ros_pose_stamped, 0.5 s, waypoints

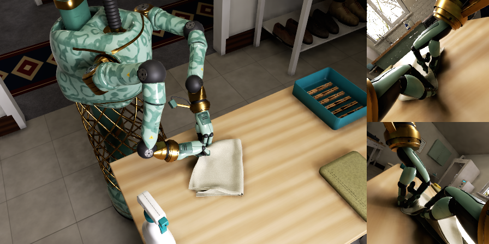R 415 -240 805, 32 37 -87, 87 25 43, 0, tips 12 32 106, 15 43 105, 5 37 58. L 399 -195 793, -5 -16 -99, -73 68 -7, 0, tips 13 -32 105, 14 -43 105, 5 -38 53. Camera 591 -831 1626, -25 63 -73, 95 31 -6
right_pose: {position: {x: 0.4151, y: -0.2397, z: 0.8050}, orientation: {x: 0.557, y: 0.791, z: 0.252, w: 0.025}}
right_gripper: {position: 0.0000}
right_thumb: {thumb_x: 0.0124, thumb_y: 0.0323, thumb_z: 0.1055}
right_index: {index_x: 0.0148, index_y: 0.0428, index_z: 0.1055}
right_middle: {middle_x: 0.0054, middle_y: 0.0371, middle_z: 0.0577}
left_pose: {position: {x: 0.3990, y: -0.1950, z: 0.7931}, orientation: {x: 0.396, y: -0.914, z: 0.061, w: 0.055}}
left_gripper: {position: 0.0000}
left_thumb: {thumb_x: 0.0127, thumb_y: -0.0321, thumb_z: 0.1051}
left_index: {index_x: 0.0140, index_y: -0.0428, index_z: 0.1053}
left_middle: {middle_x: 0.0052, middle_y: -0.0378, middle_z: 0.0530}

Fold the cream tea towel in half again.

right_pose: {position: {x: 0.4170, y: -0.2412, z: 0.8154}, orientation: {x: 0.557, y: 0.791, z: 0.252, w: 0.025}}
right_thumb: {thumb_x: 0.0144, thumb_y: 0.0534, thumb_z: 0.0969}
right_index: {index_x: 0.0174, index_y: 0.0228, index_z: 0.0954}
right_middle: {middle_x: 0.0055, middle_y: 0.0371, middle_z: 0.0540}
left_pose: {position: {x: 0.3943, y: -0.1790, z: 0.8186}, orientation: {x: 0.420, y: -0.904, z: 0.073, w: 0.012}}
left_thumb: {thumb_x: 0.0133, thumb_y: -0.0380, thumb_z: 0.1021}
left_index: {index_x: 0.0146, index_y: -0.0403, index_z: 0.1033}
left_middle: {middle_x: 0.0052, middle_y: -0.0363, middle_z: 0.0585}
